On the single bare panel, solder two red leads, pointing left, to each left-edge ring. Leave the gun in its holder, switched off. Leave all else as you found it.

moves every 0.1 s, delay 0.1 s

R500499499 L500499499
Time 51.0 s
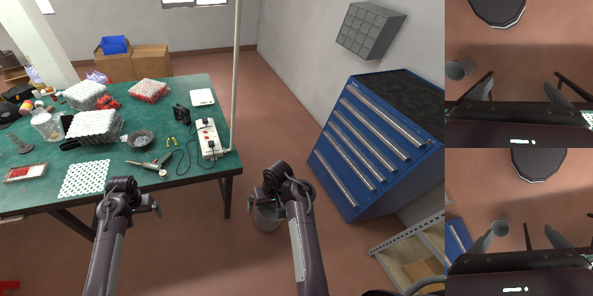C548 R540675331500600501401500485110e546627245 L427684326499600501401499483110e443627237 E491548

hold
B502503500
B506508500
B510514500
B513518501
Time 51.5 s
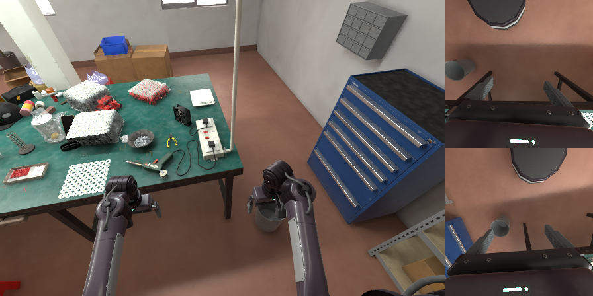C548 R540675332499600501401499485110e545627245 L426684326499600501401499483110e441627238 E491548

L497501500 B516522501
B519526501
B521531501
B524535501
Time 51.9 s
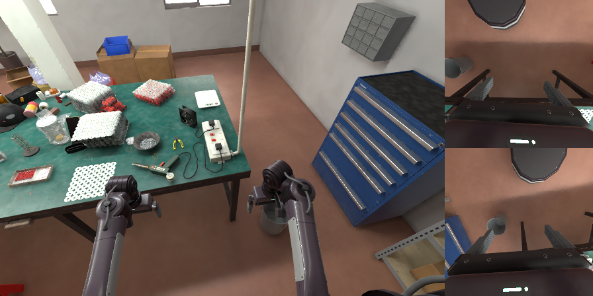C548 R540675332500600501401500485110e546627245 L427684326499600501401499483110e442627237 E491548

B527538501
B529541502
B532545502
B534548502
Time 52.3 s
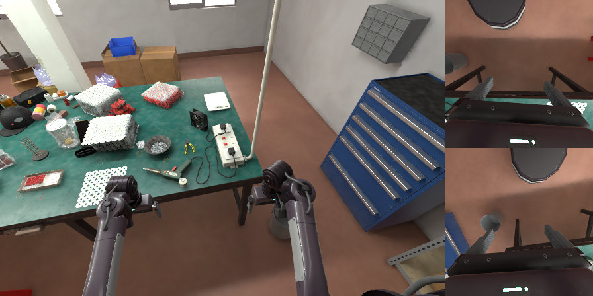C548 R540675332499600501401500485110e545627245 L427684326499600501401499483110e442627237 E491548

B536550502
B537553502
B539555501
B540556501
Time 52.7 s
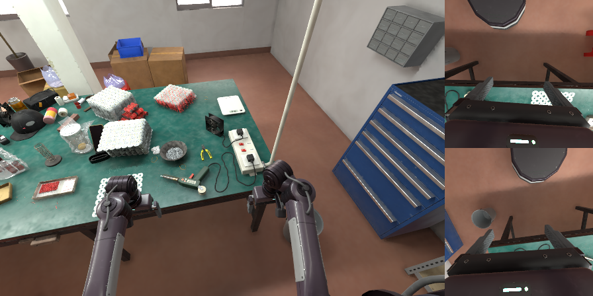C548 R540675331500600501401500485110e546627245 L427684326499600501401499483110e442627237 E491548

B540557502
B541558502
B541558502
B541559502
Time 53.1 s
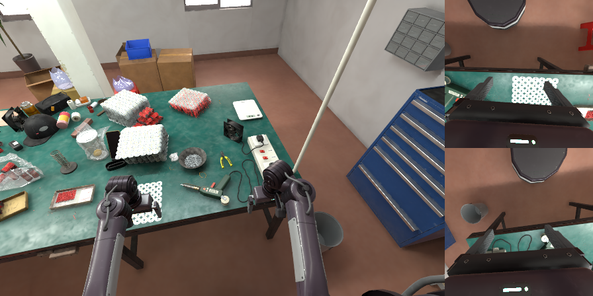C548 R540675331500600501401500485110e546627245 L427684326499600501401499483110e443627237 E491548

B541558502
B541557502
B540556502
B539555502
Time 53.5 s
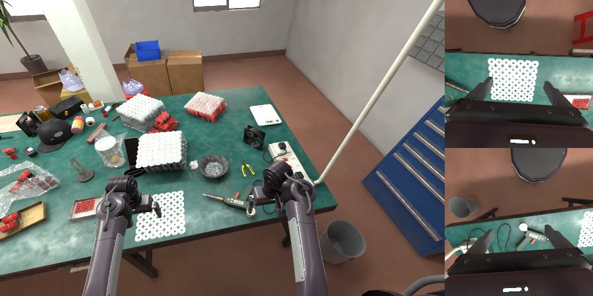C548 R540675331500600501401500485110e546627245 L427684325499600501401499483110e443627237 E491548

B537553502
B535551502
B534548502
B532544502
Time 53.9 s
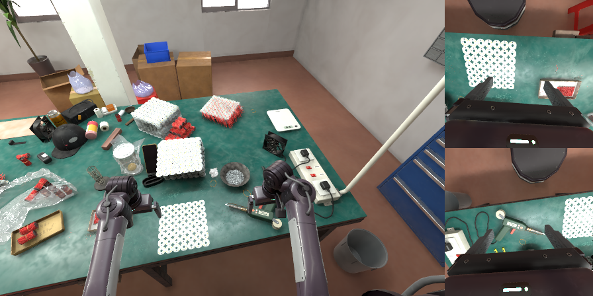C548 R540675331500600501401500485110e546627244 L427684325499600501401499483110e443627236 E491548

R502500499 B530542501
B527539501
B525535501
B522531501
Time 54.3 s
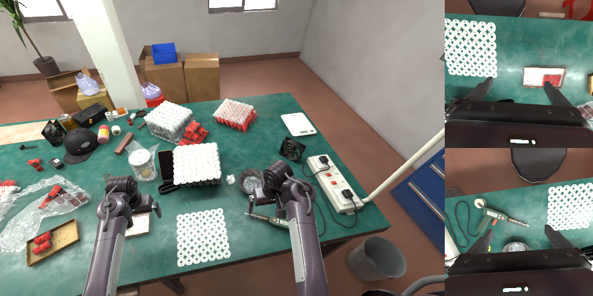C548 R540675331500600501401500485110e546627244 L427684325499600501401499483110e443627236 E491548

B519527501
B516522501
B513518501
B509514500
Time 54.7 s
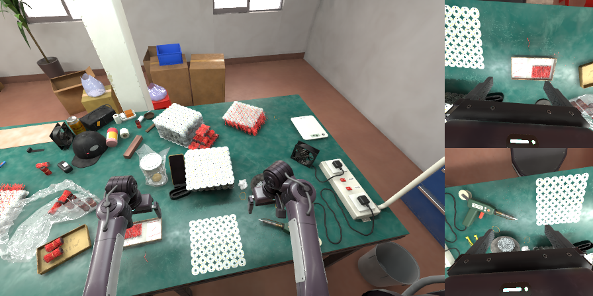C548 R541675331500600501401500485110e547627244 L428684325499600501401500483110e444627236 E491548

B506509500
hold
hold
hold
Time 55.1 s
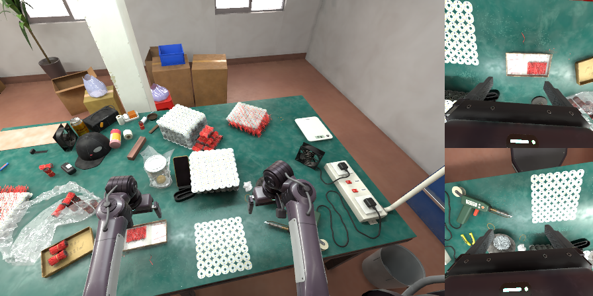C548 R541675331500600501401500485110e547627244 L428684325499600501401500483110e444627236 E491548

hold
hold
hold
hold
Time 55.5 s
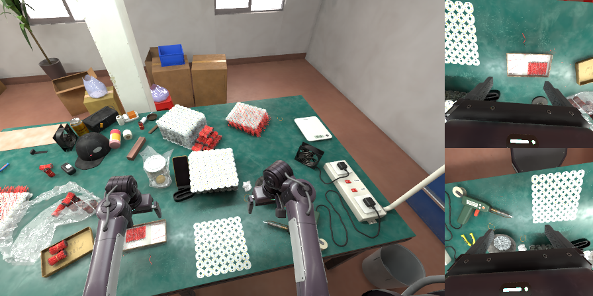C548 R540675331500600501401500485110e546627245 L427684326499600501401499483110e442627237 E491548

R500503499e501504502 L500503499e500504502
R501511498e501512502 L501511498e500512502
R501519498e501519502 L501519498e499518502
R500524499e503521502 L500523499e499520502
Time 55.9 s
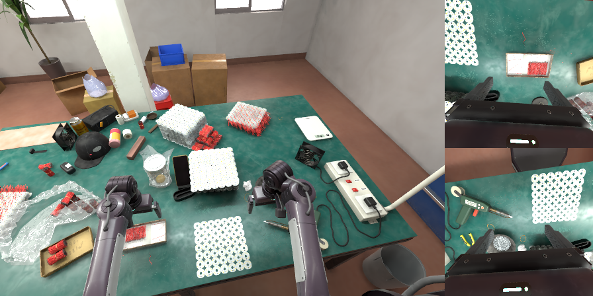C548 R540675331500600501401500485110e546627245 L427684326499600501401499483110e443627237 E491548

R500525500e504521502 L500524500e499520502
R500521499e501520502 L501521500e500520502
R500518499e500520502 L501519499e500520502
R500517499e499520502 L500517498e500520502
